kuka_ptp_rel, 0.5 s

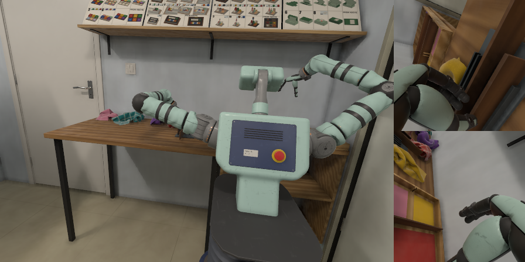R joints 32 132 36 107 152 -68 12, 484 -191 1104, 34 0 -94, 61 76 22, 81, tips 13 -10 103, 18 89 104, 3 90 105. L joints 114 115 -88 99 165 -78 -74, 532 411 868, 38 0 -93, -2 100 0, 17, tips 12 -24 105, 18 -55 106, 4 -54 106. Torso joints 54. Base. Camera -661 153 1158, 96 12 -27, 14 -99 6

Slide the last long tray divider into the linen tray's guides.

L: PTP_REL {A1 -1.23, A2 0.01, A3 -1.05, A4 0.85, A5 -0.51, A6 2.55, A7 -2.32}
L: GRIP(17.4)
